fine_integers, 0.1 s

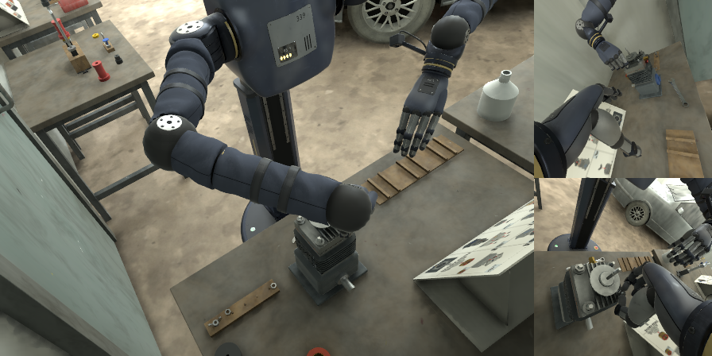R 522 -165 204, 1 0 -100, -70 71 -1, 3, tips 18 34 106, 18 59 108, 7 45 63, -10 43 57, -22 42 51. L 440 76 248, 3 -19 -98, -47 87 -18, 96, tips 15 14 122, 21 -109 123, 4 -109 124, -13 -109 121, -28 -107 100. Base. Camera 896 -456 894, -63 25 -74, 52 84 -16
52183,-16474,20371,-11955,28990,-84,290,1806,3412,10567,1843,5920,10807,665,4484,6345,-987,4257,5691,-2214,4215,5132,43982,7554,24762,7539,-30236,2971,9600,1532,1444,12171,2132,-10851,12314,372,-10886,12388,-1284,-10941,12078,-2789,-10676,9999,0,0,0

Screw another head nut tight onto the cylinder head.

52184,-16491,20333,-11955,28992,-73,718,1506,3212,10567,2243,6320,10807,666,4488,6566,-987,4157,5891,-2198,4117,5276,43995,7535,24759,7539,-30236,2967,9600,1535,1454,12168,2137,-10846,12316,368,-10890,12383,-1281,-10959,12072,-2806,-10716,9942,0,0,-3
